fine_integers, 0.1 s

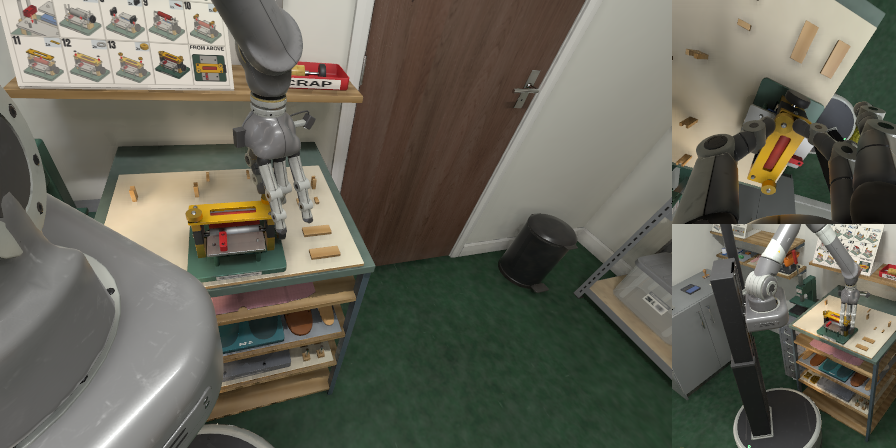R 518 134 955, 0 0 -100, -41 -91 0, 23, tips 0 -24 175, 30 99 175, 0 22 177, -30 99 175. Base. Camera 65 -191 1374, 70 26 -66, 45 -88 13
51784,13377,95509,-30661,6657,0,2256,0,-2388,17520,3034,9928,17492,0,2198,17744,-3034,9939,17488,0,0,0

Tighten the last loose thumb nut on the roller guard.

51707,13421,95490,-28382,13478,4,0,0,-1100,17051,3034,9908,17503,0,165,16944,-3034,9918,17499,-1,5,2
